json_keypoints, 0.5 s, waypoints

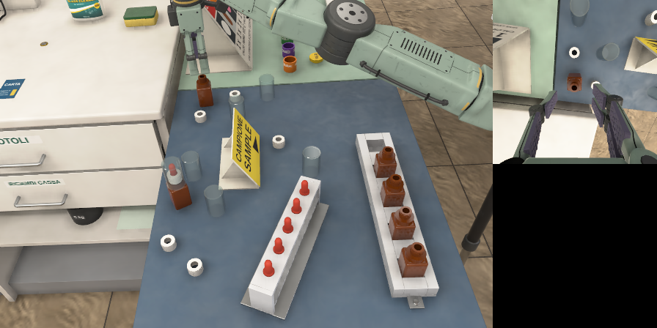R 850 -292 131, 0 0 -100, -11 99 0, 60. Base. Camera 697 639 715, 5 -70 -71, -100 1 -8
{"arm": {"points": [850.2, -291.6, 251.4, 854.8, -331.6, 131.5, 845.8, -252.2, 131.3]}, "base": [0.0, 0.0, 0.000]}

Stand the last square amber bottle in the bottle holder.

{"arm": {"points": [847.7, -291.4, 177.2, 851.7, -326.6, 57.3, 843.9, -257.0, 57.1]}}
